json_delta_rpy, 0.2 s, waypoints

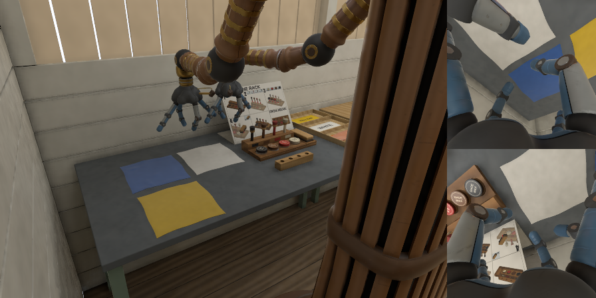R 757 -54 188, 0 0 -100, 96 27 0, 56, tips 0 -38 179, 146 0 158, 0 38 179, -146 0 157. L 765 154 187, 0 0 -100, -99 -16 0, 56, tips 0 38 179, 145 0 159, 0 -38 179, -146 0 157. Base. Camera -375 646 640, 78 -46 -42, -51 -86 -1

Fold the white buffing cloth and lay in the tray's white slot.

{"right": {"position": {"x": 0.1, "y": 0.3, "z": -28.5}, "index": {"index_x": 0.6, "index_y": 0.0, "index_z": -0.3}, "middle": {"middle_x": 0.0, "middle_y": 0.1, "middle_z": 0.0}, "ring": {"ring_x": 0.3, "ring_y": 0.0, "ring_z": 0.4}}, "left": {"position": {"x": -0.3, "y": -0.2, "z": -28.7}, "index": {"index_x": 1.4, "index_y": 0.0, "index_z": -0.7}, "middle": {"middle_x": 0.0, "middle_y": -0.1, "middle_z": 0.0}, "ring": {"ring_x": 0.4, "ring_y": 0.0, "ring_z": 0.4}}, "base": {"forward": 0.0, "left": 0.4, "turn_left": 0.0}}
